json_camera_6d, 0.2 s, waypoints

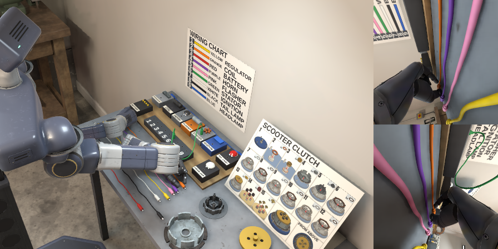R -23 222 1473, 46 87 -18, 84 -36 41, 7, tips 13 31 124, 15 63 125, 6 44 74, -10 40 66, -21 39 59. L -290 -22 1752, -47 -5 88, -83 37 -42, 7, tips 15 -31 124, 16 -63 125, 6 -43 74, -10 -40 66, -22 -40 59. Base. Camera 1114, 4 -77 -63
{"right": {"position": [-0.023, 0.222, 1.473], "rotation": [-0.287, 0.342, 0.895, 0.841, -0.358, 0.406], "gripper": 0.007, "thumb": [0.013, 0.031, 0.124], "index": [0.015, 0.063, 0.125], "middle": [0.006, 0.044, 0.074], "ring": [-0.010, 0.040, 0.066], "little": [-0.021, 0.039, 0.059]}, "left": {"position": [-0.290, -0.022, 1.752], "rotation": [0.307, 0.928, 0.212, -0.827, 0.371, -0.423], "gripper": 0.007, "thumb": [0.015, -0.031, 0.124], "index": [0.016, -0.063, 0.125], "middle": [0.006, -0.043, 0.074], "ring": [-0.010, -0.040, 0.066], "little": [-0.022, -0.040, 0.059]}, "base": [0.000, 0.000, 0.000]}

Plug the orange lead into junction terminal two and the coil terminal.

{"right": {"position": [-0.023, 0.224, 1.474], "rotation": [-0.292, 0.339, 0.895, 0.841, -0.355, 0.409], "gripper": 0.008, "thumb": [0.016, 0.030, 0.124], "index": [0.016, 0.063, 0.126], "middle": [0.006, 0.044, 0.074], "ring": [-0.010, 0.040, 0.066], "little": [-0.021, 0.039, 0.059]}, "left": {"position": [-0.290, -0.019, 1.755], "rotation": [0.307, 0.928, 0.212, -0.827, 0.370, -0.424], "gripper": 0.007, "thumb": [0.015, -0.031, 0.124], "index": [0.015, -0.062, 0.126], "middle": [0.006, -0.043, 0.074], "ring": [-0.010, -0.040, 0.066], "little": [-0.022, -0.040, 0.059]}, "base": [0.000, 0.000, 0.000]}
